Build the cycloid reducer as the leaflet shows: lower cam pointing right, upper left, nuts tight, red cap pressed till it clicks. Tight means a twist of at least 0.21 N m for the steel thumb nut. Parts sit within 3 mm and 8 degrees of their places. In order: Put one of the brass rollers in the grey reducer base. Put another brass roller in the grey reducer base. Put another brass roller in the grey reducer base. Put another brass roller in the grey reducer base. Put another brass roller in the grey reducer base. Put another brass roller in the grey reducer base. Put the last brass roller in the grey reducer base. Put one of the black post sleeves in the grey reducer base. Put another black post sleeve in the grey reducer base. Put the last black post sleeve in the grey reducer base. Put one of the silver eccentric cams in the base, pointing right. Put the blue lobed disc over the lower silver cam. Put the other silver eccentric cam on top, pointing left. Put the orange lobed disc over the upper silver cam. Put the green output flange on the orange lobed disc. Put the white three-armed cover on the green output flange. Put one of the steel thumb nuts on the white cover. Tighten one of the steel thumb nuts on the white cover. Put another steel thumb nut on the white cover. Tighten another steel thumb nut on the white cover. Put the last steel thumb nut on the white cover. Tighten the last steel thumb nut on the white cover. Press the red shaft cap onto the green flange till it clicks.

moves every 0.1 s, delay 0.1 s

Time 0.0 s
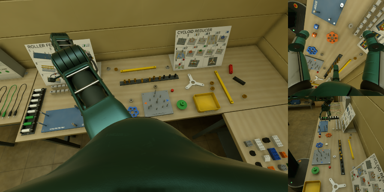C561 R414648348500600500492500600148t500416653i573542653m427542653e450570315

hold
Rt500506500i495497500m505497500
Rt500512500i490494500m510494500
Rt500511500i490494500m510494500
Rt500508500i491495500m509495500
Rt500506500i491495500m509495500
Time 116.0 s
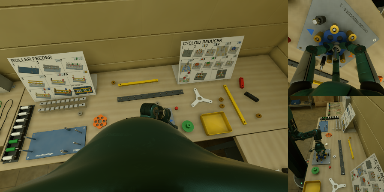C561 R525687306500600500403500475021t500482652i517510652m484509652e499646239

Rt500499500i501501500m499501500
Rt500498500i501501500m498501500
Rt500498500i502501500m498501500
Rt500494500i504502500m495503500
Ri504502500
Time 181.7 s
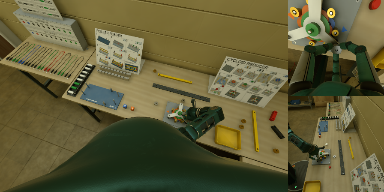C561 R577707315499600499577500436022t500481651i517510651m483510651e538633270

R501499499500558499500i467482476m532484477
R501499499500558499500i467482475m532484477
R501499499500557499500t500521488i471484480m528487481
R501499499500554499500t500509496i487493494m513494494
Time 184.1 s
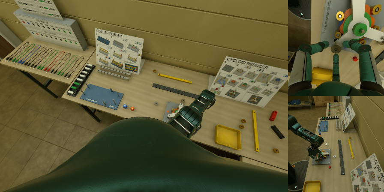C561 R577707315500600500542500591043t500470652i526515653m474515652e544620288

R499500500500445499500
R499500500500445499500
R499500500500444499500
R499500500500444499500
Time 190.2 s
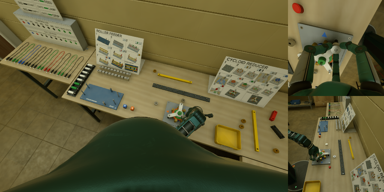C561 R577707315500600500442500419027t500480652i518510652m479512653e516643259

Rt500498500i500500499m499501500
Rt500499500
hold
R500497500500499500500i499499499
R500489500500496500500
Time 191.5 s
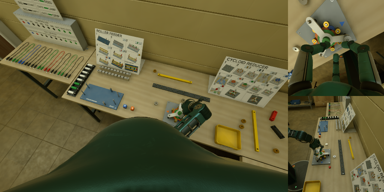C561 R568697322502600501519500402038t500473652i523513652m476514652e520642262

R491498516502455497500
R491498518503455496500
R491497520503455494500
R490497523503455493500
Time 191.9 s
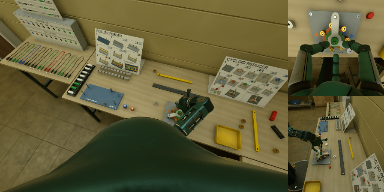C561 R565696329505600506575500434040t500471653i525514653m475514652e526638270

R490497525504456492500
R489497527504456490500
R488496528504456488500
R486496529503456487500
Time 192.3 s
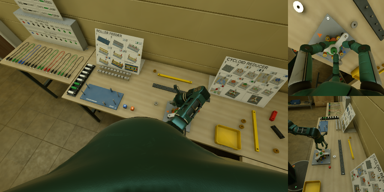C561 R560695339511598516599490494040t500471653i525514653m475514652e529634279

R485496528502457487500
R483497526501457487500
R482498523500457487500
R481500519497457488500
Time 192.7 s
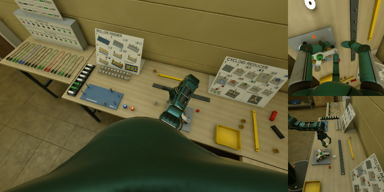C561 R554693351515595528580472553040t500471653i525514653m475514652e526630288

R481501515495457488500
R480503510493458489500
R479505506491458490500
R480506502489457491500
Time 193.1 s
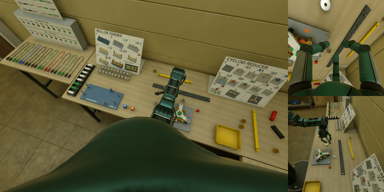C561 R546694358512594531528467590040t500471653i525514653m475514652e520628295

R480507498489457492500
R481508496489456493500
R481509494488456495500
R480510494488456496500
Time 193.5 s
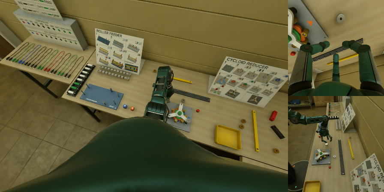C561 R538697357507597521464482592040t500471653i525514653m475514652e513627298

R479512495489456497500
R480515496490456498500
R483517497492456499500
R487519497494457499500
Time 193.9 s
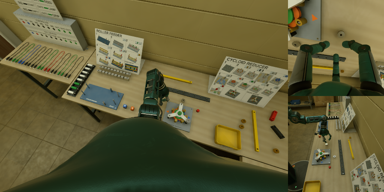C561 R529702355502600507415498553040t500471653i525514653m475514652e506629296

R492518498496461499500
R495514498498472500500
R498509499499483500500
R500504500500491500500
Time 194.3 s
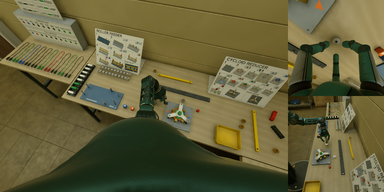C561 R525709354500600500400500500040t500471653i525514653m475514652e503633291

R500503500500495500500
hold
hold
hold
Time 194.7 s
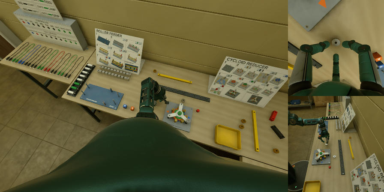C561 R525710354500600499400500491040t500471653i525514653m475514652e503634289

R500512500501498500500
R501523500501496501500t500503500i497498500m502499500
R501526500t500506500i495497500m504498500
R500521500
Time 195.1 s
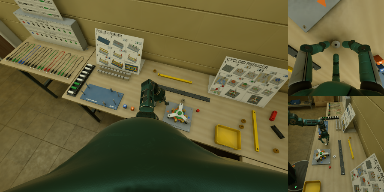C561 R525715354500600500401500488039t500472653i524514653m476514652e504633291

R499512500t500506500i495497500m504498500
Rt500505500i495497500m504498500
Rt500505500i495497500m504498500
Rt500500499i500500499m504498500
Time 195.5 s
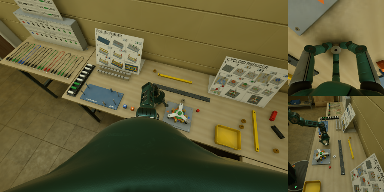C561 R525721354499600500401500487027t500479653i519511653m480512652e504631294

Rt500507497i492495496m507496497
Rt500513494i484491491m514492492
R501499501m514492492
R501496500
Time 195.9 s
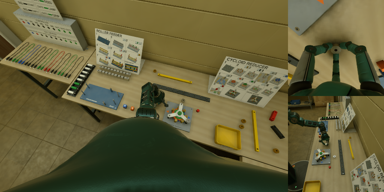C561 R525721354499600500401500487024t500481652i517510652m482511652e504631294

R500490500500499500500
R499481500500492500500
R500471500500483500500
R500462499500474500500t500513494i485491492m514492492
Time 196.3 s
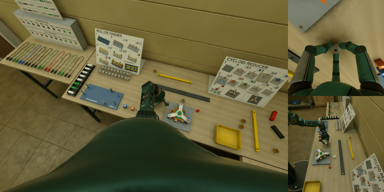C561 R525717354500600500401500483023t500481652i517510652m482510652e504634290

R500458499500469499500t500514493i483490490m516491491
R500464499500473499500t500516492i481489489m518489490
R501475500500481500500i480488488m519489489
R501488501500490500500
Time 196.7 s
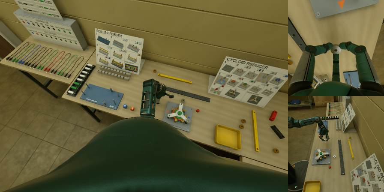C561 R525701354500600500415500447023t500481652i517510652m482510652e504639279

Ri480488489
Rt500514494i483490491m516490491
Rt500511495i486492493m513492493
R500499500 B499500499
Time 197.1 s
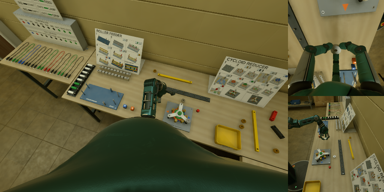C561 R525698354500600500420500439023t500481652i517510652m482510652e504640277

B492500489
B480501471
R501499498 B470501455
B467501451
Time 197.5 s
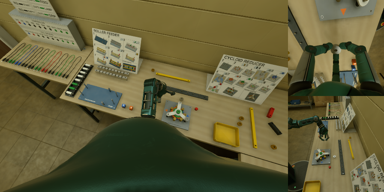C562 R526698353501600500420500440023t500481652i517510652m482511652e504640275

R502497495 B472501458
B483501474
R498502504
R496504507t500512494i485491492m515491492
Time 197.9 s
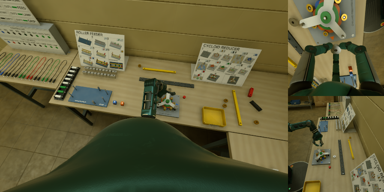C561 R525697355500600501420501440023t500481652i517510652m482511652e503640280

Rt500511495i486491493m514492493
Ri486492493
hold
R501497496
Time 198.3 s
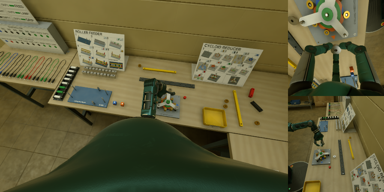C562 R526698353500600500420500440023t500481652i517510652m482511652e504640276

hold
hold
hold
hold
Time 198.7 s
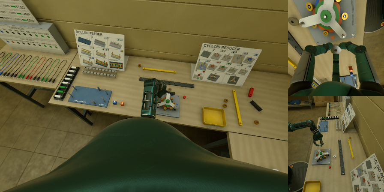C561 R525698354500600500420500440023t500481652i517510652m482511652e504640278

R503499493500493500500
R505500486500485500500
R506502482500478500500
R506504483500475500500
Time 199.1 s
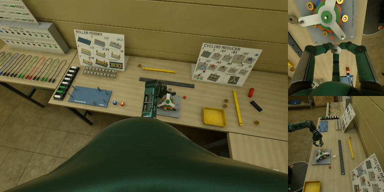C561 R526698351500600500427500432023t500481652i517510652m482511652e504641274

R505507488500479500500t500513495i484490492m515490492
R503508493500486500500t500515493i482489490m517489490
R502506496500492500500t500513494i484490492m515490492
R501503498500496501500t500511495i487491493m513492493
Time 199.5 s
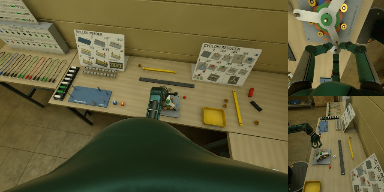C561 R528700346500600500450500413023t500481652i517510652m482511652e505643266

Ri486491493m513492493
R500500500i486491493m513492493
Ri486491493m513491493
hold
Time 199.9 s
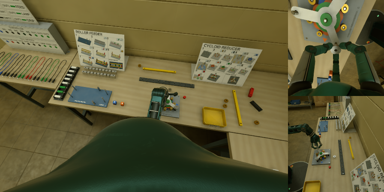C561 R528701345499600500453500412023t500481652i517510652m482511652e505643266

hold
R500505500500500499500
R500510499
R500512499
R501510500
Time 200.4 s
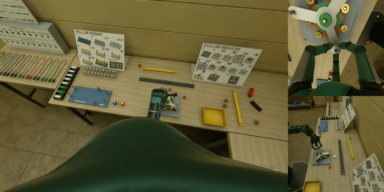C561 R528704345500600500453500412023t500481652i517510652m482511652e505643266

R501506500
hold
Rt500512494i485491492m515491492
Rt500511495i486491493m514491493
R500500500500501500500t500514494i484490491m516490491
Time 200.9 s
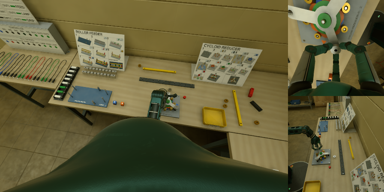C561 R529706345500600500453500412023t500481652i517510652m482511652e505643266

R499500500500506500500t500520489i476485484m524485484
R498500500500515500500t500521489i475485483m525484484
R498500500500531500500i475485483m525485484
R498500500500545500500t500525485i470482478m530482479
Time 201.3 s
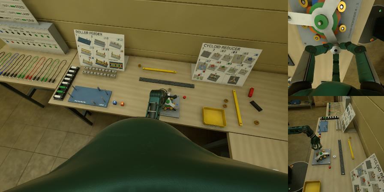C561 R528706345500600500440500420022t500481652i516509652m482510651e504643266

R498500501500553500500t500528483i467480475m532480476
R499499501500556500500t500529482i466480473m534480474
R499499501500557500500i466480473m534480474
R499499502500557500500i466480473
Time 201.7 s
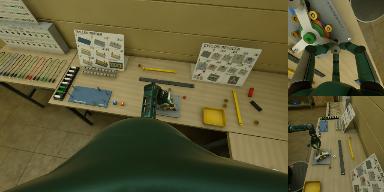C561 R528706345500600500401500484022t500482652i516509652m482510651e504641276

R499499502500556500500
R499499502500556500500
R500499502500557500500
R500499502500557501500
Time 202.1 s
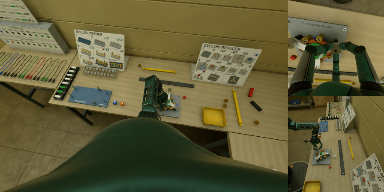C561 R528706345501600501421500561021t500482651i516509652m482510651e505633291

R501499502500556501500
R501499502500557501500
R501499502500557501500
R501499502500557501500
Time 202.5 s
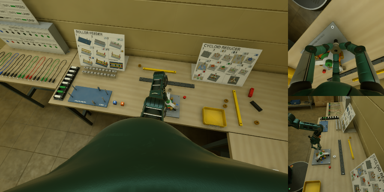C561 R528706345501600501491499600021t500482651i516509652m482510651e512624302

R502499501500557501500
R502499501500557501500
R502499500500557501500
R502499500501556501500
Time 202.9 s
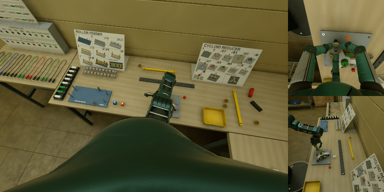C561 R528706345501600500566500575021t500482651i516509652m482510651e519622302

R502498499501556500500
R502498499500557500500
R502499499501557501500
R501499498501557501500
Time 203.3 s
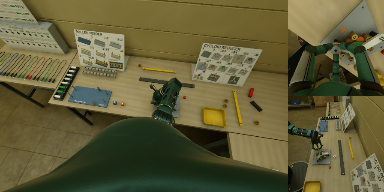C561 R528706345501600499600499503021t500482651i516509652m482510651e520631289

R501498498501557500500
R501498498501557500500
R500498498501557500500
R500498498501556500500t500523487i472483480m529483480
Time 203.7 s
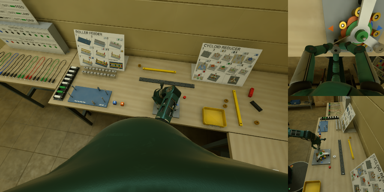C561 R528707345501600499570499429021t500482652i516509652m482510651e514639275

R499498498501554500500t500509496i488493494m512493494
R499498498501551500500t500499500i500500501m500500501
R499500499502536500500t500499500i501500500m499501500
R499502500501514500500t500499499i501501499m499501499
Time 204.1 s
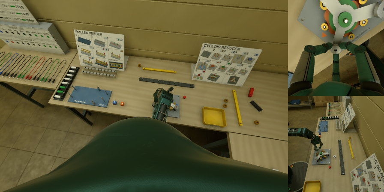C561 R528706345500600499503499400025t500479652i518510653m481511652e508643267

R499502500500489499500t500499499i501501499m498501499
R500502500500467499500t500496500i504503499m495503500
R500501500500453500500t500491500i508505500m493504501
R500500500500447501500t500491500m495503501
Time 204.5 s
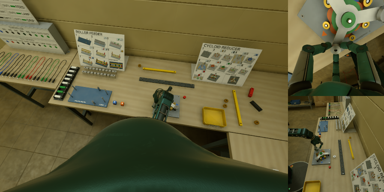C561 R528707345501600499527499404033t500476652i521512652m478513652e508643267

R501499501500444500500t500495500i504502500
R501499501500443500500t500499500i501501500
R500499501500443501500
R500500501500443501500
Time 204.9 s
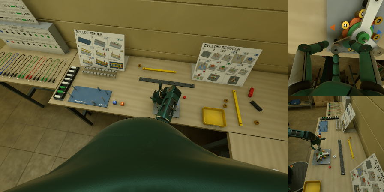C561 R528707345501600500589499454044t500469652i526515652m474515652e515639277

R501500501499444500500
R501500501499444500500
R500499501499443500500
R499499500499443500500
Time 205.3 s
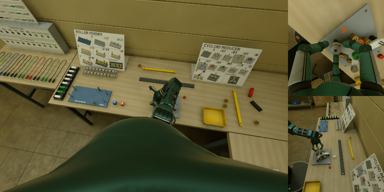C561 R528707345500600500594500534044t500469652i526515652m474515652e520630292

R499499500500443500500
R499499500500443500500
R500499500500444499500
R500500500500444499500
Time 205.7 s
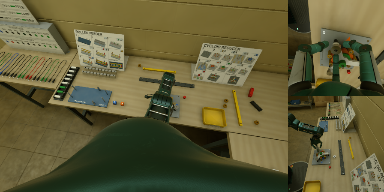C561 R528707345500600501538500593044t500469652i526515652m474515652e519620304

R499500500500443499500
R499500500500443499500
R499500500500443499500
R499501500500443499500
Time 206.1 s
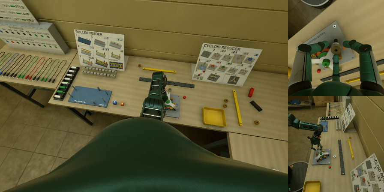C561 R528707345500600500457500590044t500469652i526515652m474515652e511624302

R499501500500443499500
R500500500500444499500
R500500499501444500500
R500500499501443500500
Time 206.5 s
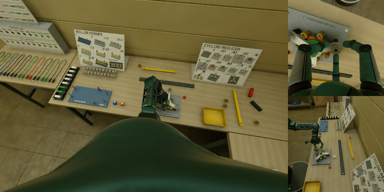C561 R528707346500600499404500529044t500469652i526515652m474515652e505634289

R500500499501443500500t500503500i497498500m504498500
R500500500501444500500t500509500i492495500m508495500
R500501500501445500500t500511500i490494500m510494500
R500501500501447500500t500509500i496498500m504498500
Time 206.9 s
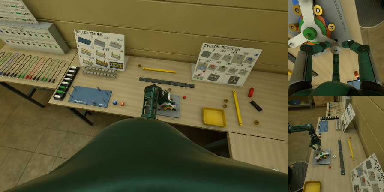C561 R528707346500600499414500449033t500475652i521512652m479512653e504641274

R500500500501453500500t500504500i496498500
R500499501501471500500t500504498i493496497m508496497
R500500500501489501500t500515492i479488488m522488488
R499500500t500522488i473484481m530483480
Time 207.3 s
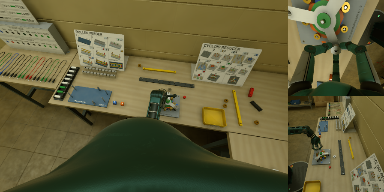C561 R528707345501600499453500412024t500479652i517510652m482511653e505643266

Rt500520489i475486483m528484481
R499499500500503500500t500521489i473485482m529483480
R499499500500520500500t500522487i472484480m531482478
R498499500500539500500t500523487m531482477
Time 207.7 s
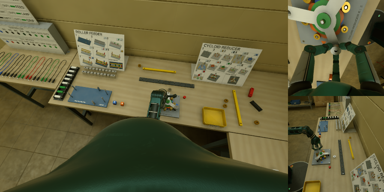C561 R528707345500600500449500414022t500481651i516509651m482510652e505643266

R498499500500551500500i472484480
R498499500500555500500i471484479m532482477
R499499501500557500500
R499499501500558500500
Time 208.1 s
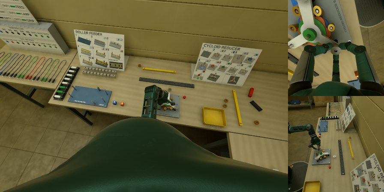C561 R528707345500600500405500469022t500481651i516509651m483510652e504641273

R499499501500559499500
R499499502499559499500t500523487
R499499502499558500500
R500499502500558500500
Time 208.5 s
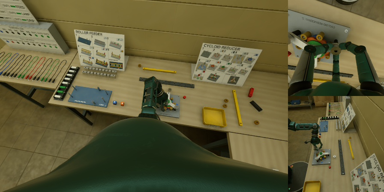C561 R528707345500600500414500551022t500481651i516509651m483510652e505634289

R500499502500558500500
R501499502499558501500
R501499501499558501500
R501498501500558500500
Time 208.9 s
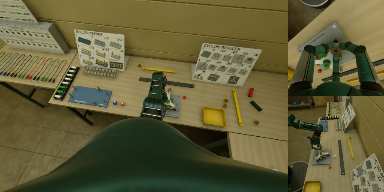C561 R528707346500600500479500598022t500481651i516509651m483510652e511624303

R501498501500558500500i471484479m532481476
R501498501500558501500
R502498500500558501500
R502499500500558501500
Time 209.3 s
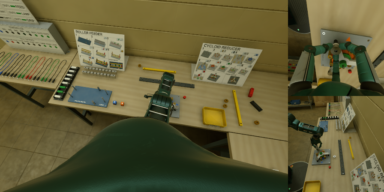C561 R528707345501600500559499581022t500481651i516509651m483510652e518621304

R502499500500558501500
R502498499500558501500
R501498499501558500500
R501498499501558500500
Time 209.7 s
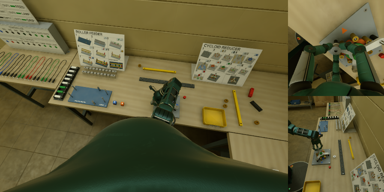C561 R528707345501600499599499511022t500481651i516509651m483510652e520630292

R501498499501558501500
R501498498501558501500i471484480m532480476
R500498498501558500500i471485480m532480476
R500498498500558500500t500522488i473486482m530482479
